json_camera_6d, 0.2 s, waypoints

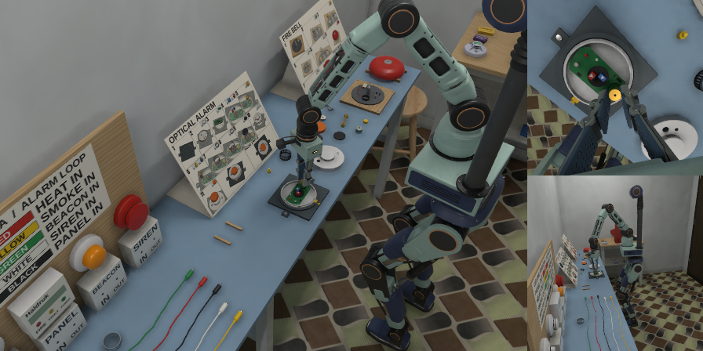R 131 6 1653, 1 70 72, -49 -62 61, 19. Base. Camera 2046, -1 -70 -71
{"arm": {"position": [0.131, 0.006, 1.653], "rotation": [-0.873, 0.355, -0.335, -0.488, -0.622, 0.612], "gripper": 0.019}, "base": [0.000, 0.000, 0.000]}

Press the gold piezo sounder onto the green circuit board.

{"arm": {"position": [0.131, 0.010, 1.656], "rotation": [-0.874, 0.355, -0.333, -0.487, -0.624, 0.612], "gripper": 0.010}, "base": [0.000, 0.000, 0.000]}
